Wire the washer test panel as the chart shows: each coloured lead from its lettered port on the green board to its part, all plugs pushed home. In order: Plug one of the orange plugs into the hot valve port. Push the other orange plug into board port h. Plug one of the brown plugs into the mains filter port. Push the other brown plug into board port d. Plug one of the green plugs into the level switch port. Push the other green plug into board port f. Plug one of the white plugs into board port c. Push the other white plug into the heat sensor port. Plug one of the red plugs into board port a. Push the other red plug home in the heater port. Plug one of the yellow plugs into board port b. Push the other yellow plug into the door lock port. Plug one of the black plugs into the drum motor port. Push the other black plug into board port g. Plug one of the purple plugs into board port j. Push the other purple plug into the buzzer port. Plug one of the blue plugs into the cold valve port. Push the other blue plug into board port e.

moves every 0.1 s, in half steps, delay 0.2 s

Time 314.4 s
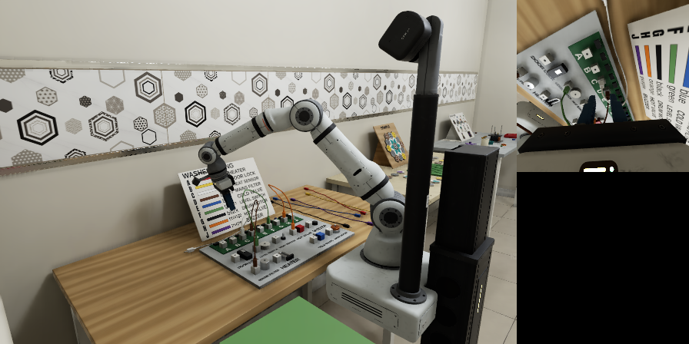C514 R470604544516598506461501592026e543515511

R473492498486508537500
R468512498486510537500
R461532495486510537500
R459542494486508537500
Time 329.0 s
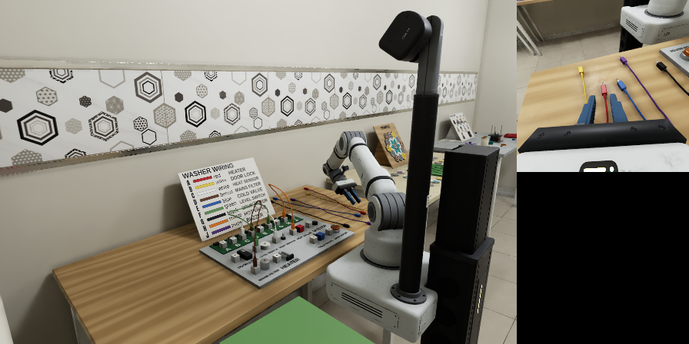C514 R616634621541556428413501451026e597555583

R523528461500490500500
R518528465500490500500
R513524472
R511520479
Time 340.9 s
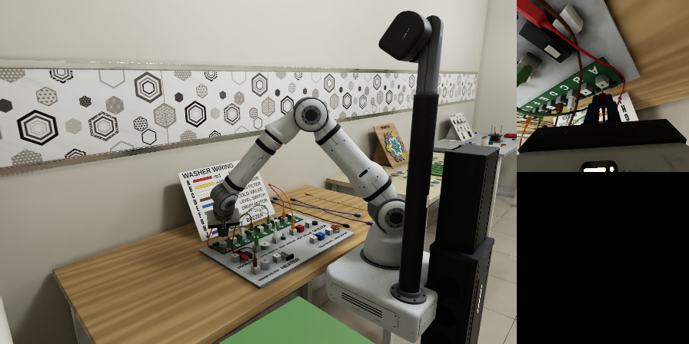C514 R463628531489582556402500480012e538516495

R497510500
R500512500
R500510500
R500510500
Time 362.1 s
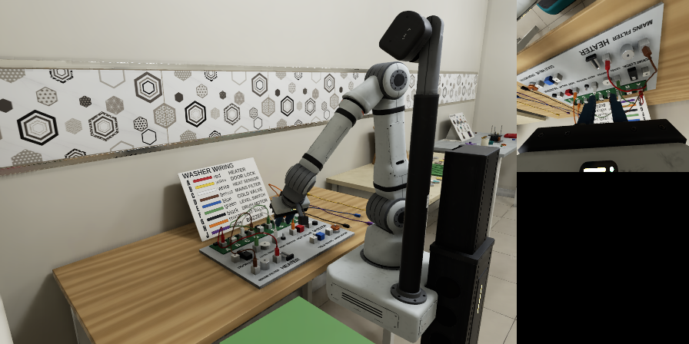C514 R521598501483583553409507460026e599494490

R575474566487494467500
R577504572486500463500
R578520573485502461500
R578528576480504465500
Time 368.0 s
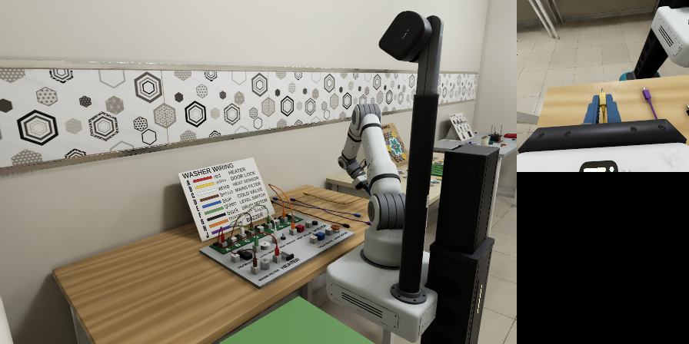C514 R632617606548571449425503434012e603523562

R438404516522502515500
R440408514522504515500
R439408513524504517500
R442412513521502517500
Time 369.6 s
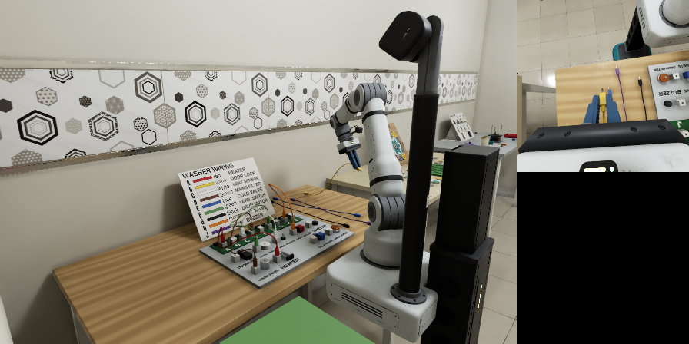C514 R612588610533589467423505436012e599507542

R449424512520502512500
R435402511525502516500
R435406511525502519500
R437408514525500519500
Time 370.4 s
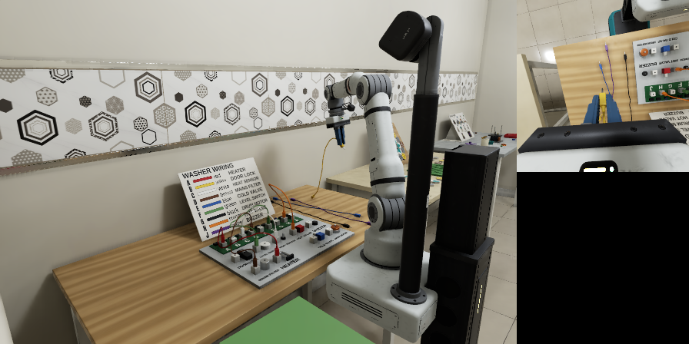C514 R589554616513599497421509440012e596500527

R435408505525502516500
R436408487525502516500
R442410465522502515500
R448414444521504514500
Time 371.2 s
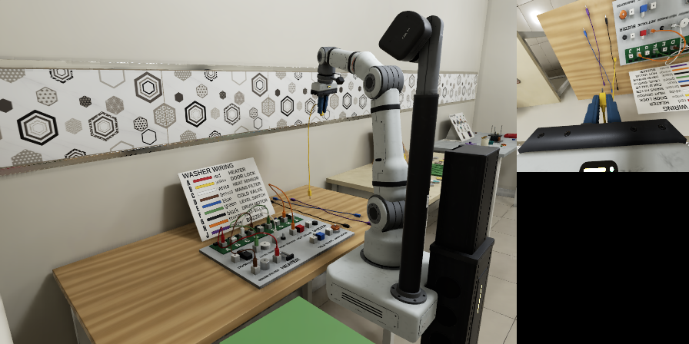C514 R567521603495596527417511446012e598495504

R454428422516502513500
R452432423516502513500
R448438424513502513500
R442452421509500511500
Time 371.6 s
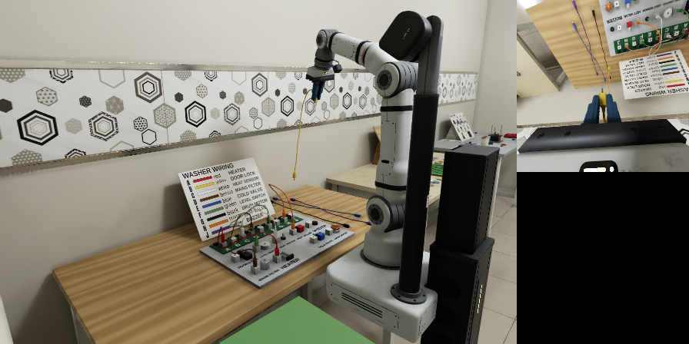C514 R557506587487591538415510449012e602494490

R437466417505498509500
R432482411502496506500
R429494411498494504500
R428500412497492502500
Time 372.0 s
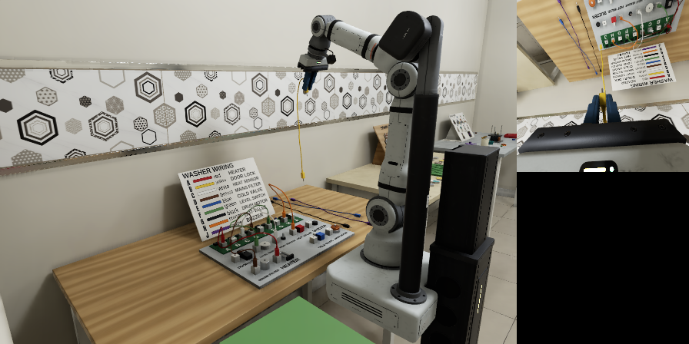C514 R545499569482588543414507449012e608494484

R426500413497492502500
R425500411498492504500
R425502409498492504500
R428504409499494506500
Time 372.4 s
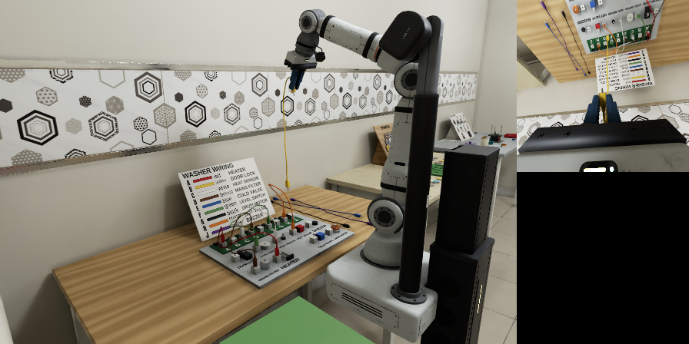C514 R528498548477588541417505444012e611494486

R429502411499494506500
R431502409499494506500
R429502411500494503500
R428502409500494503500
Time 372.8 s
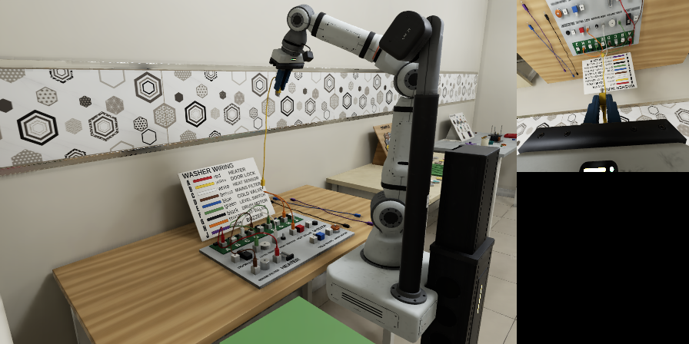C514 R515498532473587541419502441012e609494489

R425500409500494503500
R424500407501496504500
R423502408501496504500
R419508411501498504500
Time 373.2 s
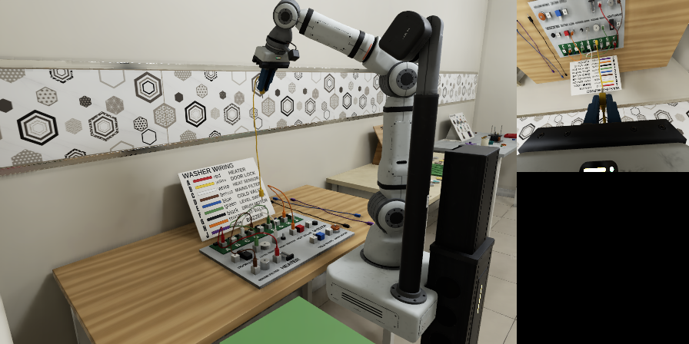C514 R499498510469586540421501439012e599494491

R417514415501502504500
R415520422501504504500
R413522426501504504500
R413524429502504506500
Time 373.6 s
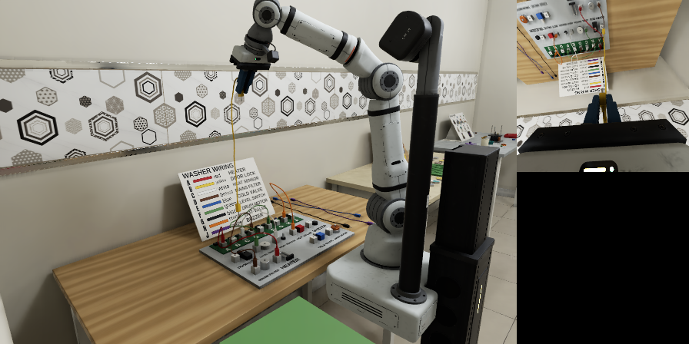C514 R482501493468585542420499440012e583496487

R415526427501504507500
R416530429501502507500
R415536434501502507500
R416548442501504507500
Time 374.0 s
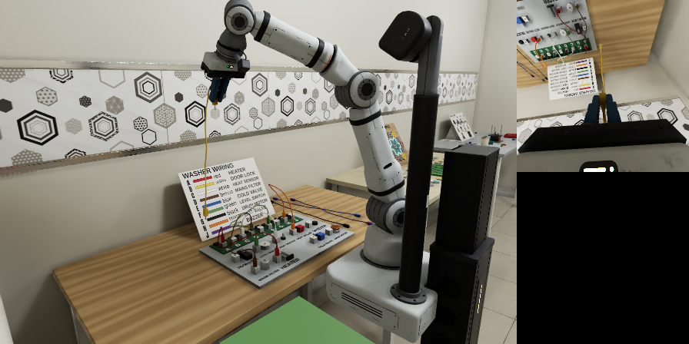C514 R466506480465583543419496442012e565502480

R419560449501504507500
R424570458501504504500
R426576464501504504500
R426580464
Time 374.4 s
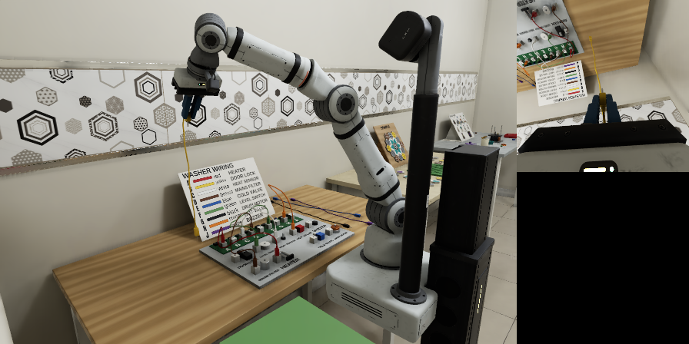C514 R447520468464582545417493445012e549511472

R429582462500502503500
R439588464
R447598468501500502500
R463604479503500498500
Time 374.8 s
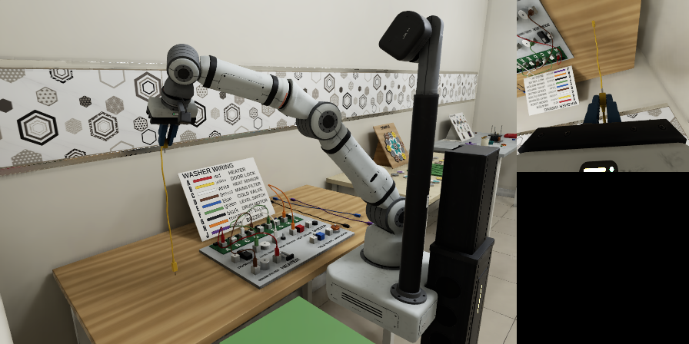C514 R434536461463581545416492446012e538521466

R475606491503500495500
R494602518502502493500
R512596544504504492500
R525586564503504490500
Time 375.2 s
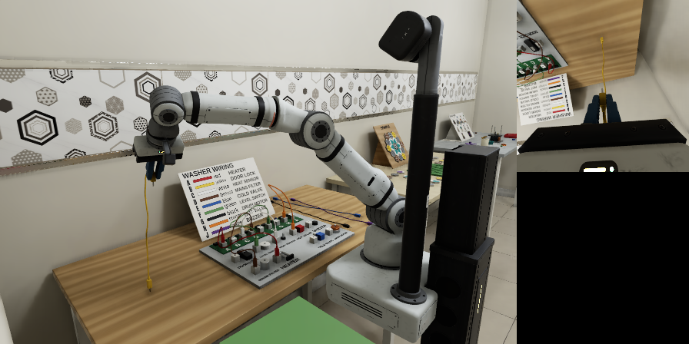C514 R429560461467581548415497447012e535524465

R530580570503504490500
R535578577502506493500
R539576579502506493500
R541572577502504493500
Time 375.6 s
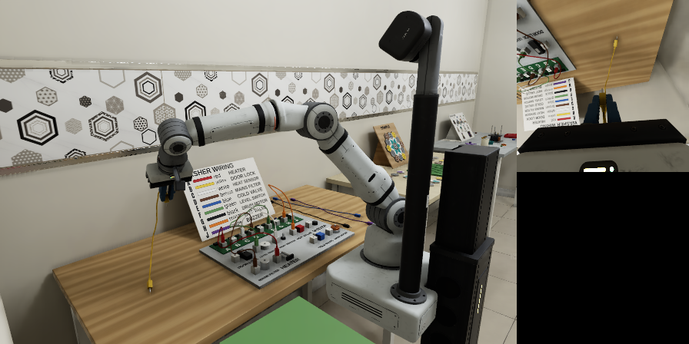C514 R434575474472582551414502449012e540518472

R539566576502504496500
R544550582
R551528590501504502500
R554498595501504507500
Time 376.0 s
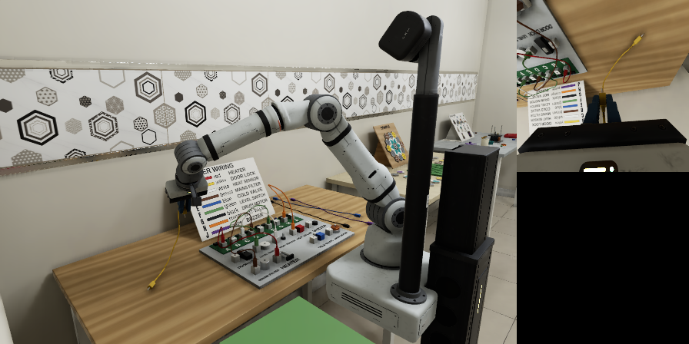C514 R444590493476582552412505452012e544513479

R554476595500504510500
R554464595500504513500
R555468592501504512500
R555490589501504512500
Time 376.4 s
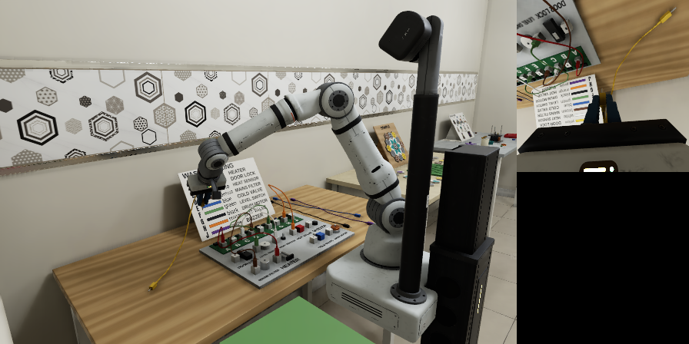C514 R454586510472580553411499454012e557504487

R555518586502504509500
R547558570501502502500
R536588548501500494500
R524606537498500491500
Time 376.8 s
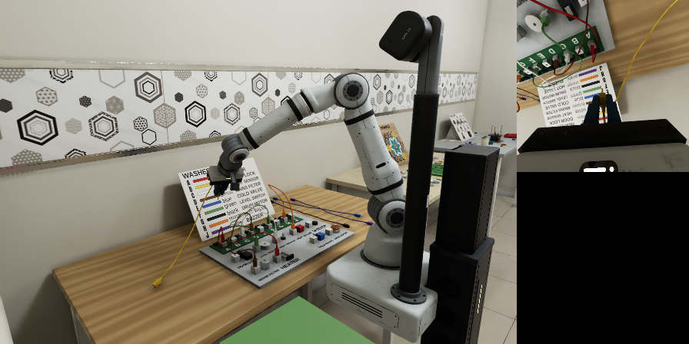C514 R465590528468578554410494456012e566500493

R520608535497500490500
R520606535495500491500
R518598532495500494500
R514586524496500495500
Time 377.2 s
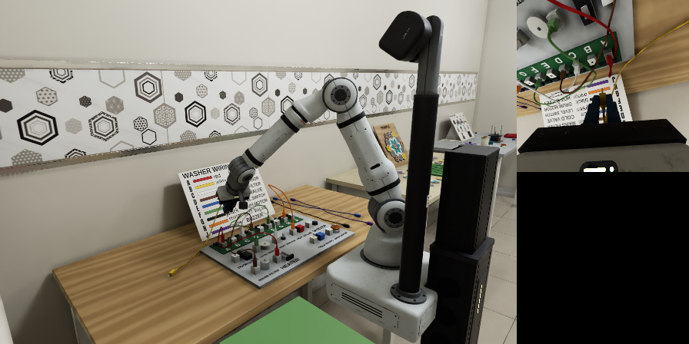C514 R470615536474581552410500456012e557505496

R512572519496500498500
R506550508
R502528503
R500510500
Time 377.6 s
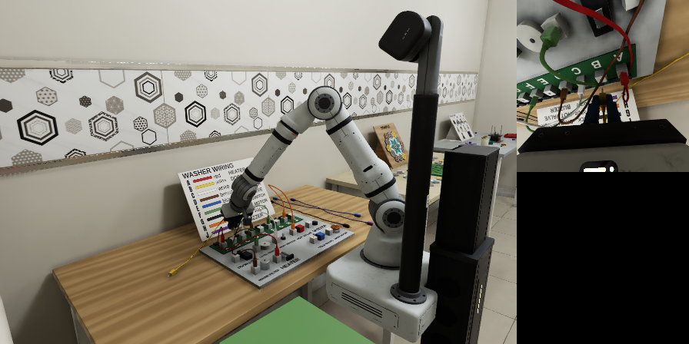C514 R472627539475583550410500456012e549509500

hold
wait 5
R499498498
hold
hold
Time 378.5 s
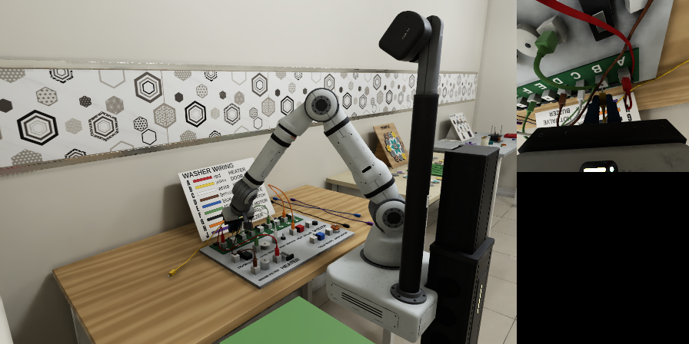C514 R472628539475583550410500456012e548510500

hold
R500502500
R502504499
R503506498
R503508498
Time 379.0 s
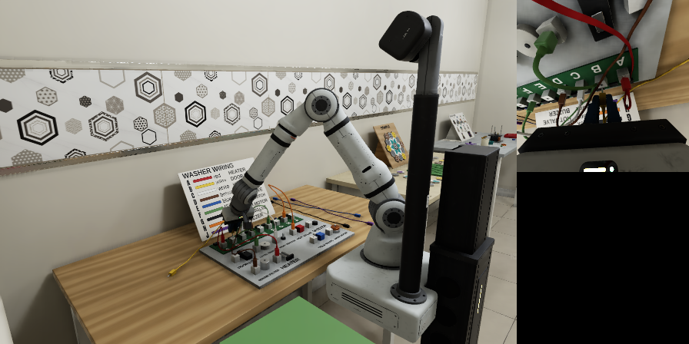C514 R472629539475583550410500456012e548510500

R502510499
R501510502
R500510500
R500510500
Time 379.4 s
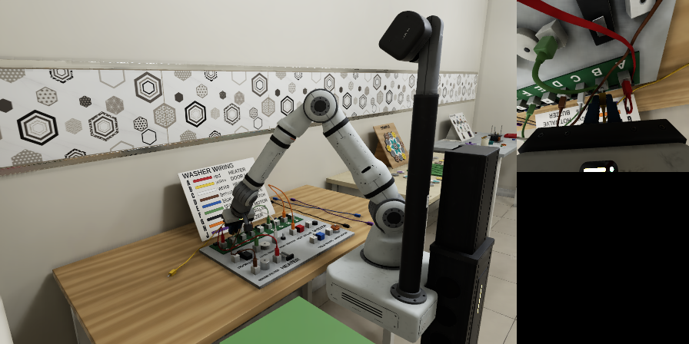C514 R472631539475583550410500456012e547511500

R500512500
R500512500
R500512500499498498500
R500514500
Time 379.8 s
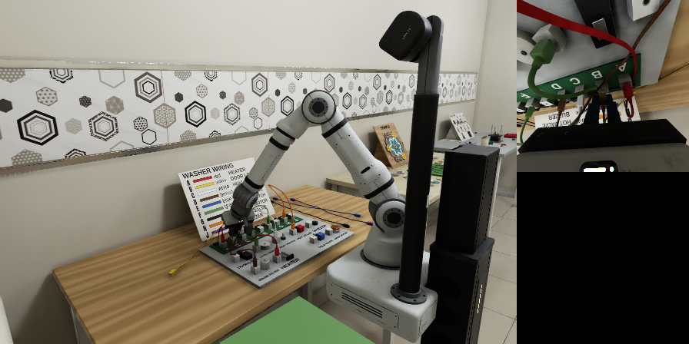C514 R472632539475583551410500456012e545512500

R500516500499500498500
R502518499
R500518500
hold
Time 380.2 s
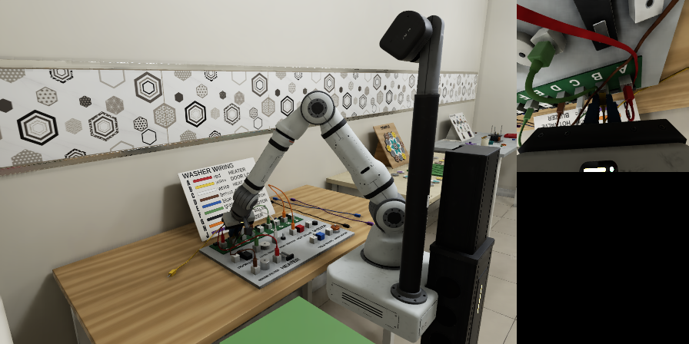C514 R472634539475582551410500456012e544512500

hold
R502506499
R502500499499500498515
R502498499499500498514
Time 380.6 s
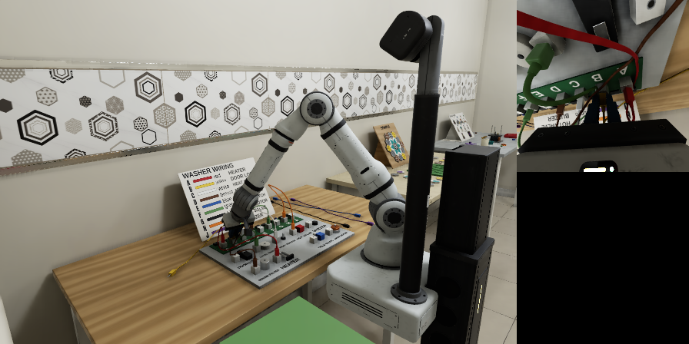C514 R472634539475582551410500456012e544512500

hold
hold
hold
hold
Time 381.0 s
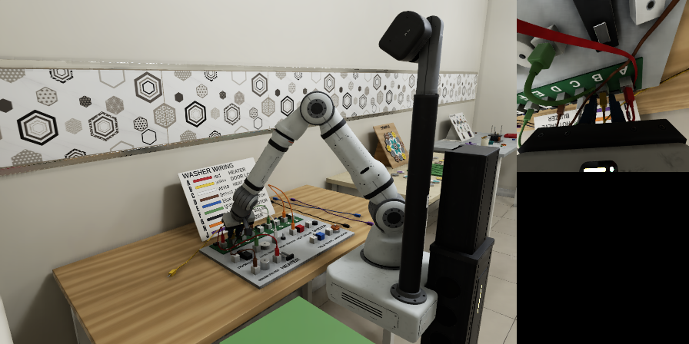C514 R472634539476583551410501456026e545512500

hold
hold
R501466489496500498500
R504432479492502496500
R500412477485506494500
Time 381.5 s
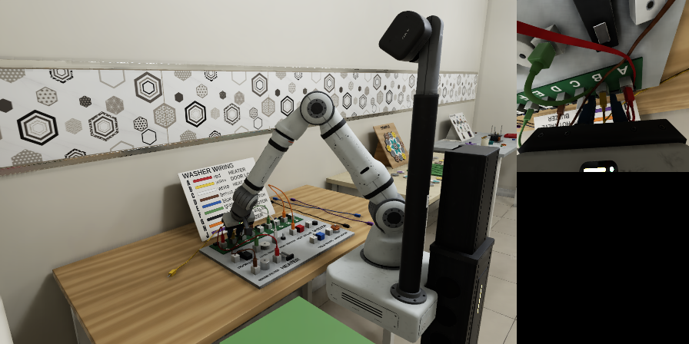C514 R472632538476583550410501456026e546511500

R492412483479508489500
R482414486470510485500
R479416483465510484500
R479418483463510486500
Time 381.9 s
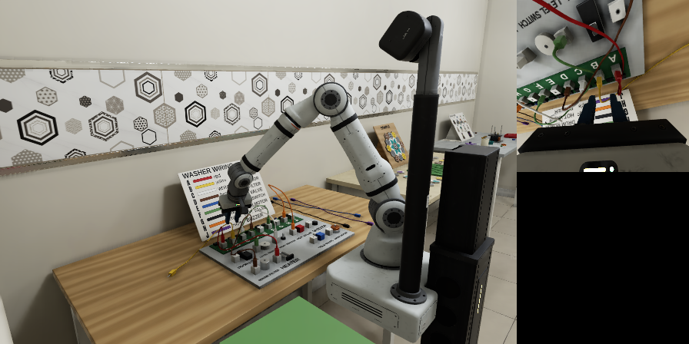C514 R471613534484591538408501460026e555505499

R479418483463510486500
R479418486464512487500
R472422484464512487500
R464438477466514489500
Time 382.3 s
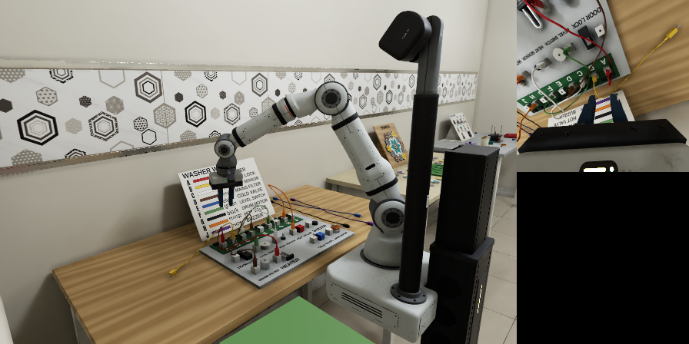C514 R466593530497599511405501468026e555506502

R455456469466518489500
R445476462468522492500
R437492458469524494500
R437514458471524495500
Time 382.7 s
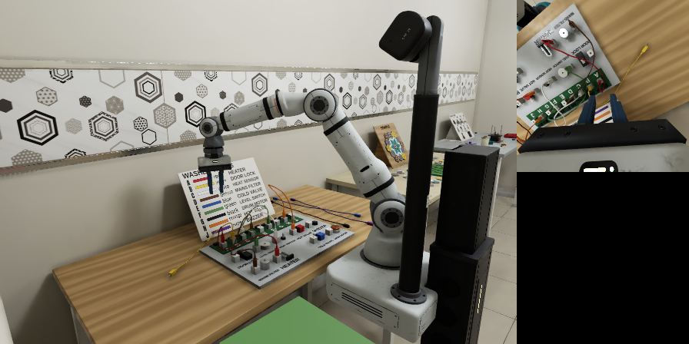C514 R458585524503599490402501479026e545512507

R441530460471524495500
R449550464469524496500
R457568468466524499500
R464582470466522502500
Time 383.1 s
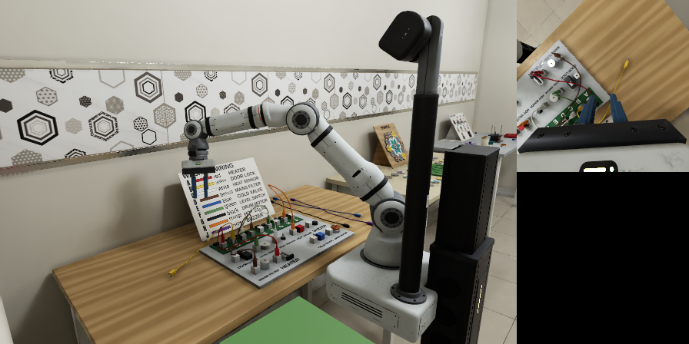C514 R444592515503594466400502497026e533523510

R465588474467522503500
R464592477468522502500
R464594480468522505500
R467594478467522506500
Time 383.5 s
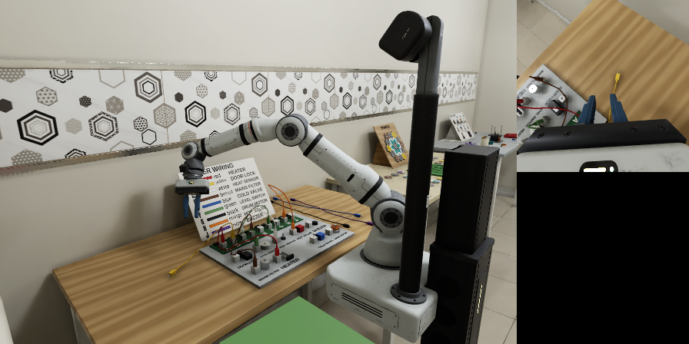C514 R437607510496585447401502511026e526533515

R469594476468524508500
R467594478469524509500
R470586478472520510500
R482554486482514506500
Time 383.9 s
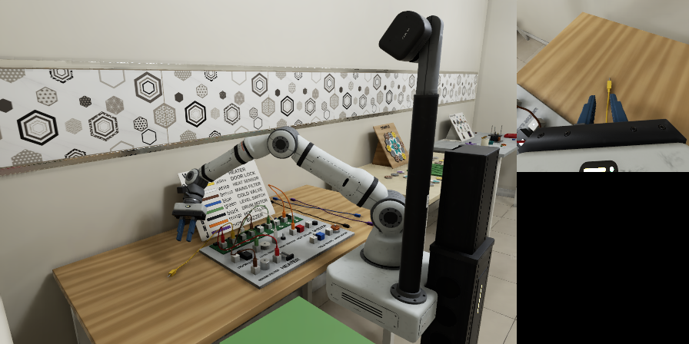C514 R430626506482570430403502526026e520544519

R493522495
hold
R502500499500500500500
R499502496
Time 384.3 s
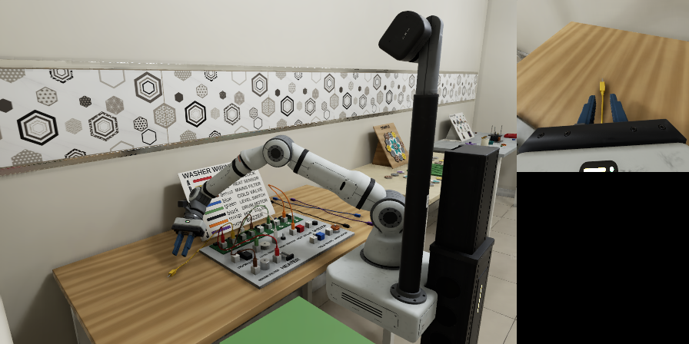C514 R428634504476563426405501532026e517548521

R495510481500502500500
R489522463500506500500
R487530454500508500500
R488530459500508500500
